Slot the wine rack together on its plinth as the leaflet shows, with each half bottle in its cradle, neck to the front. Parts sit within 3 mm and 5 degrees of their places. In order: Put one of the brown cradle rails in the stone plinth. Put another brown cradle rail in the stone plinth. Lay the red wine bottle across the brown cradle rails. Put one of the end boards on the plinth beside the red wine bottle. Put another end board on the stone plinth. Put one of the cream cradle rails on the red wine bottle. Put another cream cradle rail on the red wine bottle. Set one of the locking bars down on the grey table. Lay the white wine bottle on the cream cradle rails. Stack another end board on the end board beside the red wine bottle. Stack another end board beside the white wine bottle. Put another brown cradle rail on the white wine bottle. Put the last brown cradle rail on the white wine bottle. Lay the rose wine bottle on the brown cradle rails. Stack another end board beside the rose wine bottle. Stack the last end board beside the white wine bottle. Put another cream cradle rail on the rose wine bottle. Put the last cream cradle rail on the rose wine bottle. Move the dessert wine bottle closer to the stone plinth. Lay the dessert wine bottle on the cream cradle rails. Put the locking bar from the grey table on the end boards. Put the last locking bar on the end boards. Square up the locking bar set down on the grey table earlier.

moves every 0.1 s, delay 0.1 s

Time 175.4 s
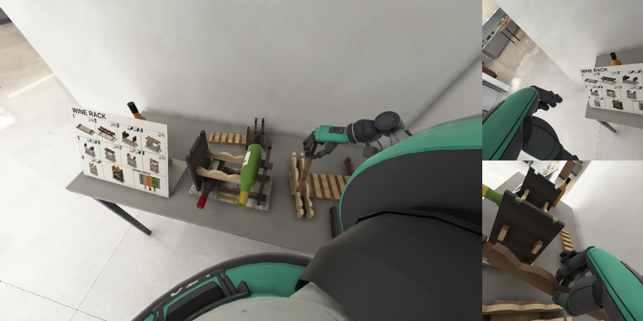C552 R563607347486599508418484556008t515535624i524557626m507558625r490543556l478542551e600581253 L368519297500600501544501410096t515512623i521394624m504394625r487393622l472396602e380539227 E473550

R474457504499520500500
R474457504500520500500
R474458504500520499500t503512496
R473462504499520499500
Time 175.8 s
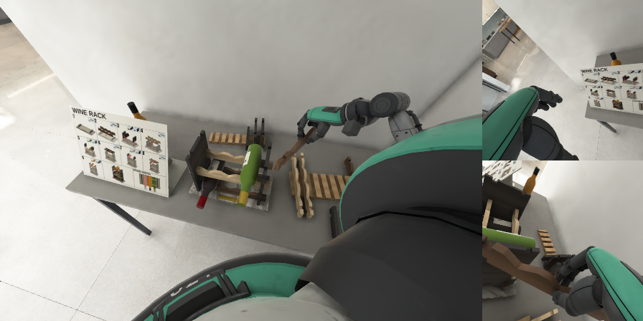C552 R552589349489599511437485576008t515535624i524557626m507558625r490543556l478542551e601581255 L368519297500600501544501410096t515512623i521394624m504394625r487393622l472396602e380539227 E473550

R472467504499520499500
R470475505499520500500
R467482505499520500500
R465490505499520499500e498483546
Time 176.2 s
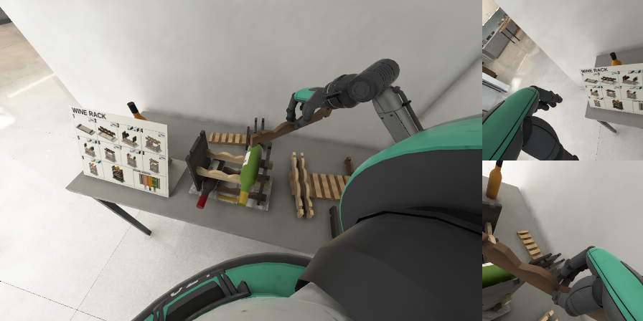C552 R540577351493599512461486591008t515535624i524557626m507558625r490543556l478542551e603577269 L368519297500600501544501410096t515512623i521394624m504394625r487393622l472396602e380539227 E473550

R464497505500520499500
R462506506500520500500
R461514506500520500500
R459520506500520499500
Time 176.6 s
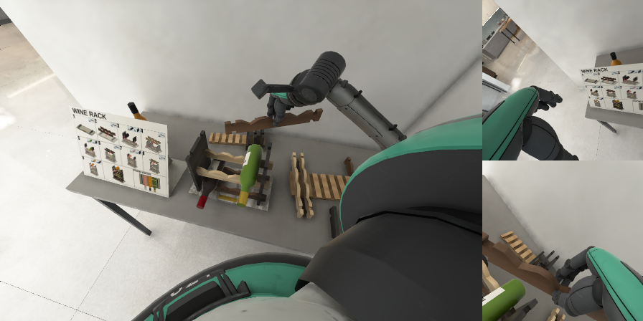C552 R525578353497599512488488599008t515535624i524557626m507558625r490543556l478542551e600570288 L368519297500600501544501410096t515512623i521394624m504394625r487393622l472396602e380539227 E473550

R456523505499520499500
R455524505499519500500
R456524504500518500500
R463520503500515499500
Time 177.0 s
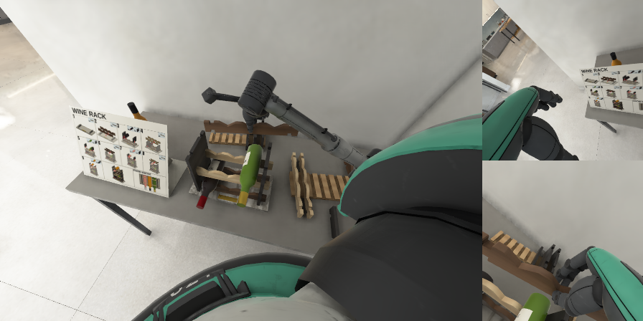C552 R507588356501599511517489598008t515535624i524557626m507558625r490543556l478542551e580576302 L368519297500600501544501410096t515512623i521394624m504394625r487393622l472396602e380539227 E473550

R472515502500512499500
R485508501
R495503500
hold
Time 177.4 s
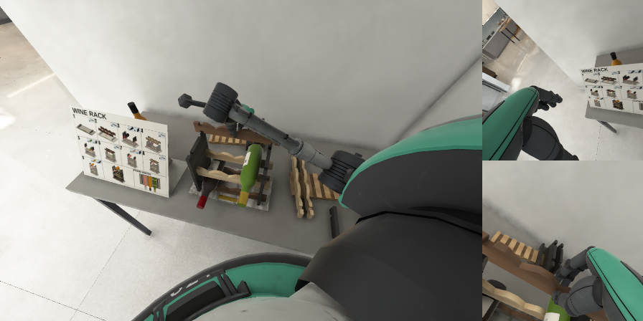C552 R498593357504599510531489595008t515535624i524557626m507558625r490543556l478542551e564581306 L368519297500600501544501410096t515512623i521394624m504394625r487393622l472396602e380539227 E473550

hold
hold
R500499500500501500500
R498502499501500501500
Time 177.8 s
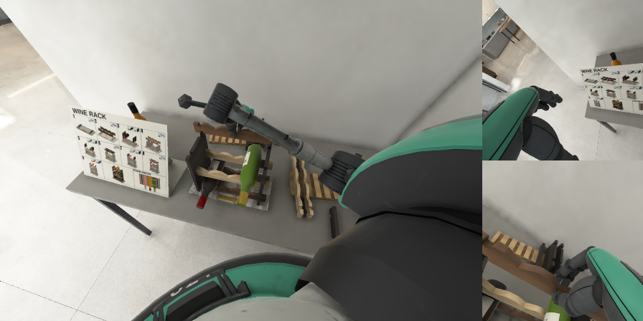C552 R498593357503599510530489595008t515535624i524557626m507558625r490543556l478542551e564581306 L368519297500600501544501410096t515512623i521394624m504394625r487393622l472396602e380539227 E473550

R495506498502498504500
R496508497502497504500
R498508498
R500509499501499501500
